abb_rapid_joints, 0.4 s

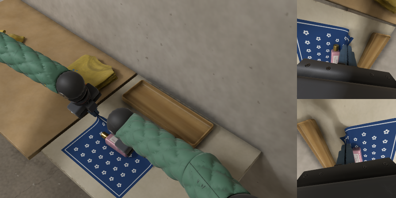R joints 128 33 -121 126 -89 63 -2, 651 -57 110, 34 1 -94, -94 -1 -34, 2. L joints 123 49 -116 129 -94 72 -10, 649 169 109, 33 0 -94, 94 1 33, 2. Torso joints 543. Camera 148 -572 1156, 48 46 -75, 68 -74 -1
T_ROB_R: MoveAbsJ [128.4,32.5,-121.5,125.8,-89.4,63.5,-1.9], vmax, fine, tool0;
T_ROB_R: g_MoveTo 1.7;
T_ROB_L: MoveAbsJ [122.6,48.7,-116.0,129.4,-94.0,72.2,-9.7], vmax, fine, tool0;
T_ROB_L: g_MoveTo 1.7;
Set_torso [542.7];

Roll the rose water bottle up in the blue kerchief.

T_ROB_R: MoveAbsJ [127.6,30.3,-125.3,137.1,-111.4,64.5,19.2], vmax, fine, tool0;
T_ROB_R: g_MoveTo 0.0;
T_ROB_L: MoveAbsJ [120.1,50.3,-119.6,141.2,-115.3,72.4,5.9], vmax, fine, tool0;
T_ROB_L: g_MoveTo 0.0;
